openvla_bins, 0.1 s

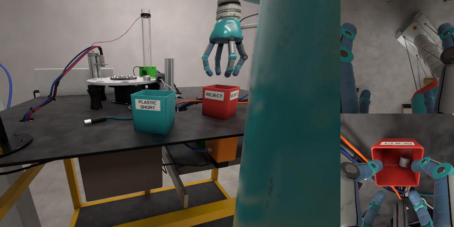R 147 -116 450, 0 95 30, -100 1 -5, 55, tips 0 -35 123, 34 0 123, 0 34 123, -34 0 123. L -293 -120 50, 0 95 30, 50 -26 83, 126, tips 0 73 123, 73 0 123, 0 -73 123, -73 0 123. Camera 149, 0 -96 -30

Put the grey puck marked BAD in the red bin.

127 123 126 128 128 128 148 128 122 128 135 128 128 128 135 128 121 128 128 128 128 128 128 128 128 255 128 128 128 128 128 128 128 128 128 128 128 128
